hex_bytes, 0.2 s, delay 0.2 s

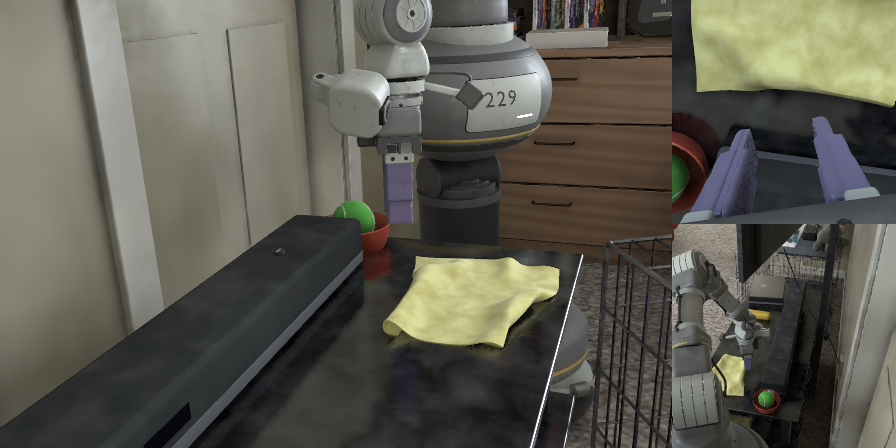R 60 248 784, -1 100 -5, 0 -5 -100, 45. Camera 351, -2 32 95, 100 6 0

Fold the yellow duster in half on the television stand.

91D9F98B27C67EA97091D
